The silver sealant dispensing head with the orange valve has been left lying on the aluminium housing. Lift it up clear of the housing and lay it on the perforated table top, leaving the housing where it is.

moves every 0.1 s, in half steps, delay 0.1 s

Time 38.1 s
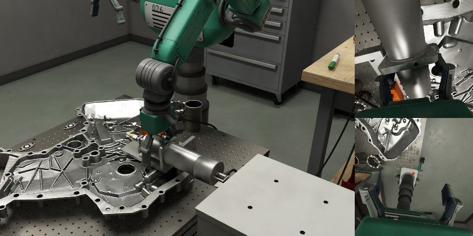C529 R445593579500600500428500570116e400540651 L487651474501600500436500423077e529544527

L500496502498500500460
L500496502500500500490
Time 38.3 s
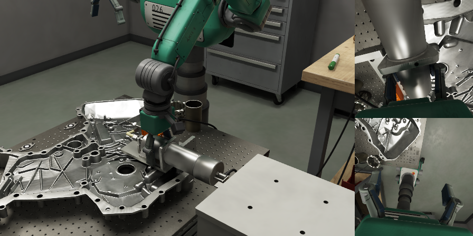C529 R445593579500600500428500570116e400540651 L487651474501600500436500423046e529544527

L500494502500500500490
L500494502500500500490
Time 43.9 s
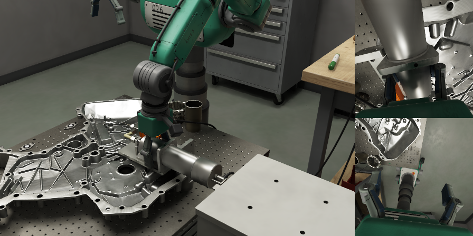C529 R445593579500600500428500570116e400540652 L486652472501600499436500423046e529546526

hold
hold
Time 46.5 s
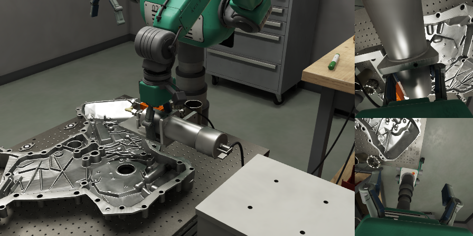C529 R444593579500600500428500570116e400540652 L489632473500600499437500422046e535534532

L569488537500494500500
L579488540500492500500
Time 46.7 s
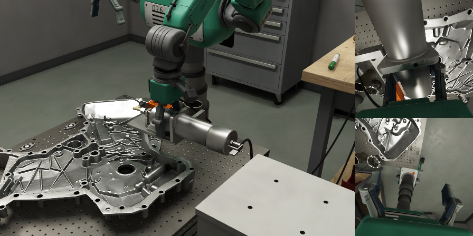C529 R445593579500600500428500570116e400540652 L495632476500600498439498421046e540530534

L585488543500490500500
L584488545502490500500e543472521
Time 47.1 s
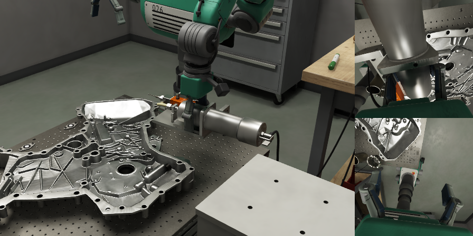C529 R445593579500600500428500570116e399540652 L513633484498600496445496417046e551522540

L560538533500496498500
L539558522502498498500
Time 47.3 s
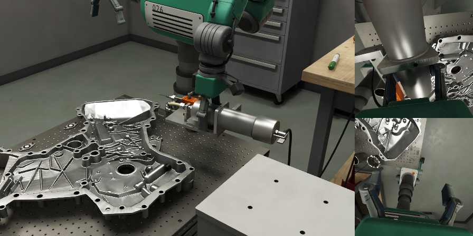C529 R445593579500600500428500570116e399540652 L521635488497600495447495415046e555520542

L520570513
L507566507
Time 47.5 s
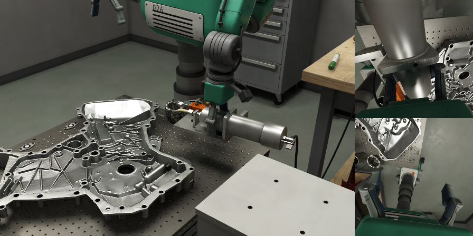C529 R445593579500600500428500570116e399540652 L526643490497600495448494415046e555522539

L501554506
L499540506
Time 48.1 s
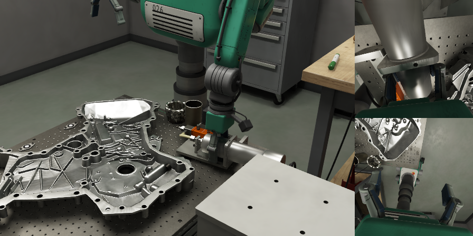C529 R445593579500600500428500570116e399540652 L527662491498600495448495415046e549532529

L499500504
L499498504
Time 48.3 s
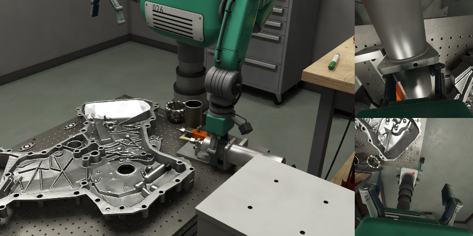C529 R445593579500600500428500570116e399540652 L527664491498600496448495415046e549534528

hold
hold
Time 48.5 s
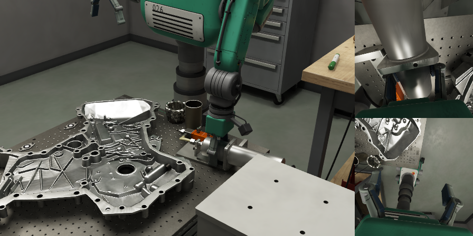C529 R445593579500600500428500570116e399540652 L527664491498600496448495415046e549534528

L499496504
L499494504502500498490
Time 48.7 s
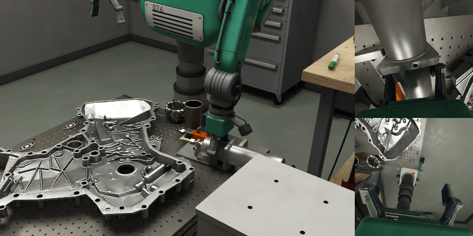C529 R445593579500600500428500570116e399540652 L527664491498600496448495415046e549534528

L501494504502500498490
L499494504502500498490
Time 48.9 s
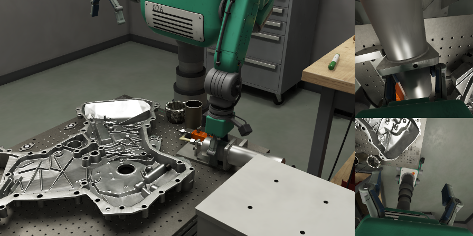C529 R445593579500600500428500570116e399540652 L527664491498600496448495415045e549534528

hold
L499502504500500500532
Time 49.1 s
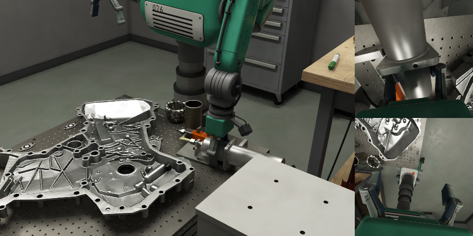C529 R444593579500600500428500570116e399540652 L527664491498600496448495415045e549534528

L499500504
L501498504
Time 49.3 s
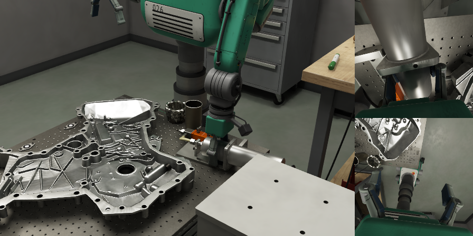C529 R445593579500600500428500570116e399540652 L527664491497600495448495415045e549534528

L501494504
L501492504
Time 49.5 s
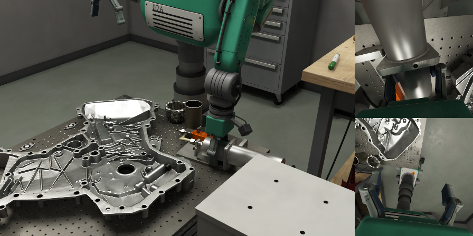C529 R445593579500600500428500570116e399540652 L527664491497600495448494415045e549534528

L499492504
L500488502
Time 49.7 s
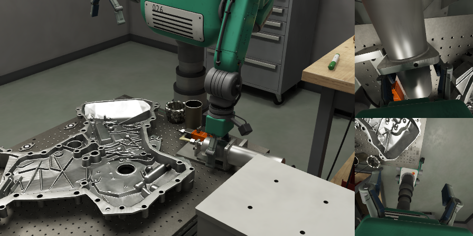C529 R444593579500600500428500570116e399540652 L527664491498600496448495415082e549534528

L500478502
L502466502
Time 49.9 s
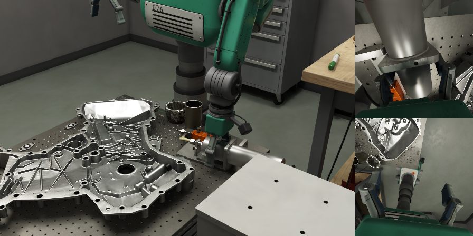C529 R444593579500600500428500570116e399540652 L527663491498600496448495415082e549534528

L501452504
L501436504
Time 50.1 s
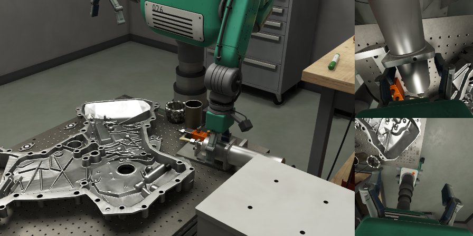C529 R444593579500600500428500570116e399540652 L527660491497600496448495415082e551532530

L501420506
L501414506
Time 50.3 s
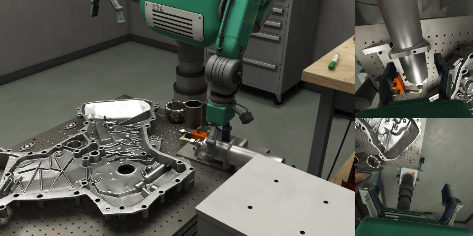C529 R444593579500600500428500570116e400540652 L527654491497600496448495415082e553528533

L501422504
L500436502
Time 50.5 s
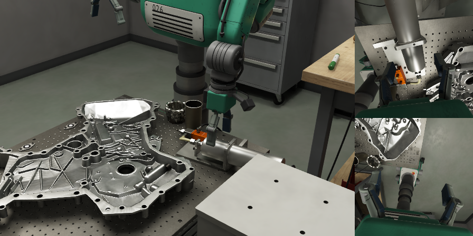C529 R445593579500600500428500570116e400540652 L527645492497600495448495415082e556523538

L500450502
L500466502
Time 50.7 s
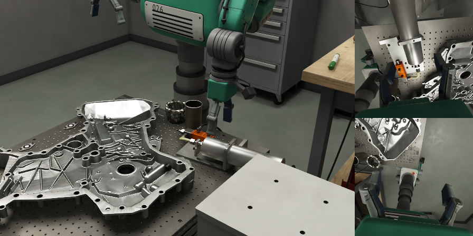C529 R444593579500600500428500570116e400540652 L527638492497600495448495415082e559519542

hold
hold
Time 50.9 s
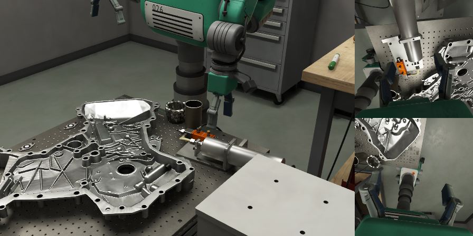C529 R444593579500600500428500570116e400540651 L527634492497600496448495415082e560518544

hold
hold
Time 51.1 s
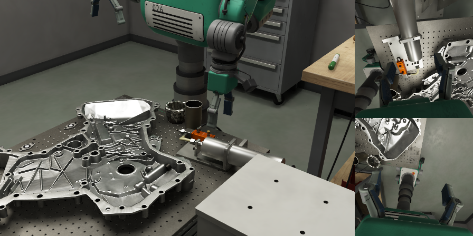C529 R444593579500600500428500570116e400540651 L527634492498600496448495415082e560518544

hold
hold
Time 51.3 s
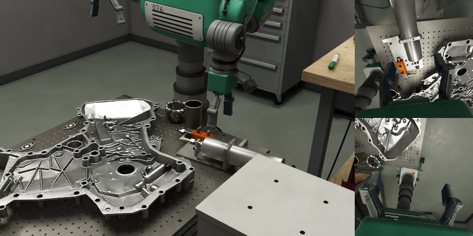C529 R444593579500600500428500570116e400540651 L527634491498600496448495415082e560518544

hold
hold
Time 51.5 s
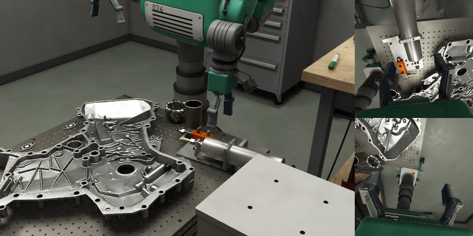C529 R445593579500600500428500570116e400540651 L527634492498600496448495415082e560518544

hold
hold
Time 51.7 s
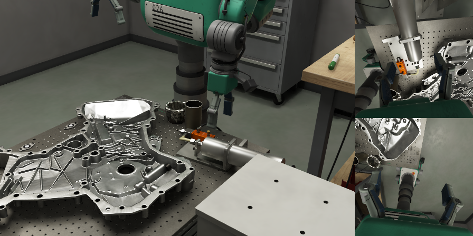C529 R445593579500600500428500570116e400540651 L527634492498600496448495415082e560518544

hold
hold
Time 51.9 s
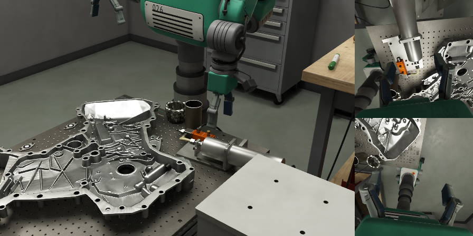C529 R445593579500600500428500570116e400540651 L527634492498600496448495415082e560518544

done
